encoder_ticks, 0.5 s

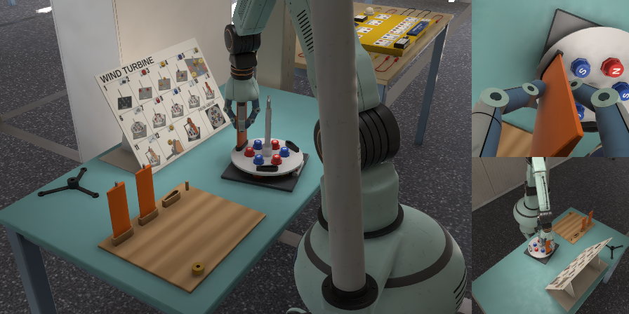R joints 33 18 116 7 36 143, 349 -247 117, 3 -5 -100, -100 2 -3, 9, tips 0 -14 147, 10 6 144, -10 7 145. Torso joints 230. Base. Camera -242 794 713, 44 -75 -50, -86 -50 0
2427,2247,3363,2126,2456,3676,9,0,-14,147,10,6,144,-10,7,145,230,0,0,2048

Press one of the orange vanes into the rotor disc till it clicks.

2426,2257,3365,2128,2444,3674,0,-1,5,136,9,-4,141,-3,-8,138,230,0,0,2048
